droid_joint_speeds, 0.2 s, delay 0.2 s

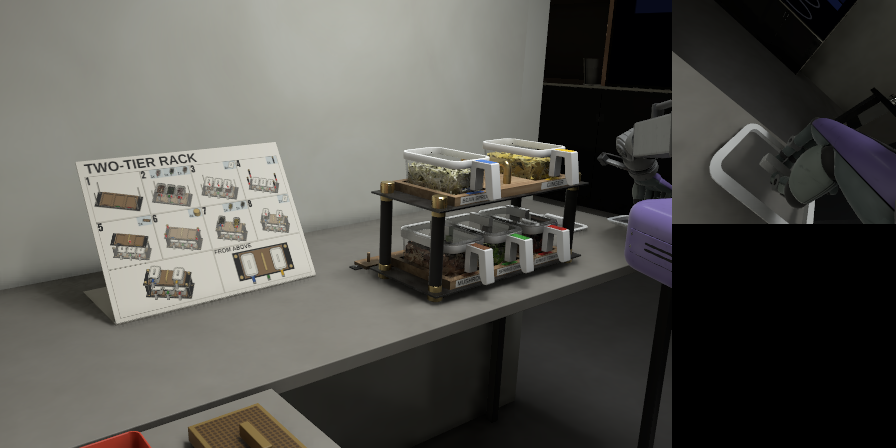R joints 19 78 209 -33 -56 62, 747 -313 849, 0 0 -100, 39 -92 0, 9, tips 15 35 121, 23 59 122, 7 59 123, -8 29 70, -16 30 61. Torso joints 692. Base. Camera -646 791 1274, 94 -20 -27, -21 -98 0

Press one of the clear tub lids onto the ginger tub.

[-0.22, 0.23, -0.115, 0.00, -0.31, 0.07, 1.00, 0.000, 0.000, 0.000, 0.000, 0.000, 0.000, 0.000, 0.000, 0.000, 0.000, 0.002, -0.009, -0.002, 0.005, -0.010, 0.000, 0.000, 0.000, 0.00]
